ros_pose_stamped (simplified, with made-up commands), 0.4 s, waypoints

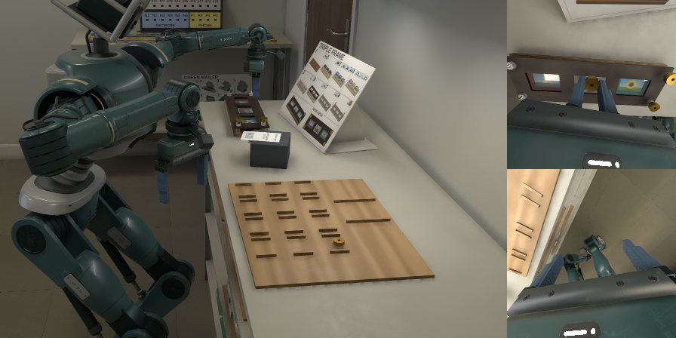R 320 -273 939, 0 0 -100, -44 -90 0, 110. L 311 647 898, 0 0 -100, 15 -99 0, 23. Base. Camera 684 -1461 1513, -16 91 -39, 98 19 3
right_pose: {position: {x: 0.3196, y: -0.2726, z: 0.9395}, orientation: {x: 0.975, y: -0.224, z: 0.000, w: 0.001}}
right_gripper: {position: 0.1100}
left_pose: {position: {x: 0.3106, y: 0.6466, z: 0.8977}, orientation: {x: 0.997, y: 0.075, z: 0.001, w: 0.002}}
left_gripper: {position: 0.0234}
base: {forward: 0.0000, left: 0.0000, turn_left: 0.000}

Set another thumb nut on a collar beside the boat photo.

left_pose: {position: {x: 0.1987, y: 0.7542, z: 0.8939}, orientation: {x: 0.997, y: 0.075, z: 0.000, w: 0.001}}
left_gripper: {position: 0.0135}
